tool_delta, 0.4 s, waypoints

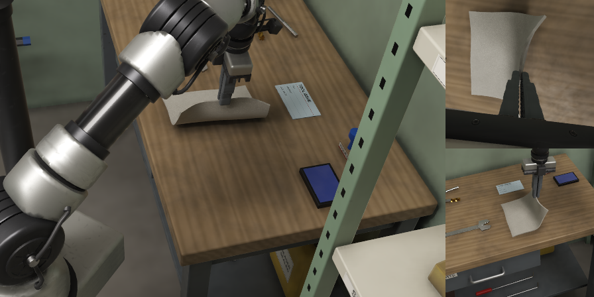R 91 942 1060, -3 99 11, 24 12 -96, 4. Camera 1868, 7 72 69, 100 -9 0

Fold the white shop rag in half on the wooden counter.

R500496499500500500496
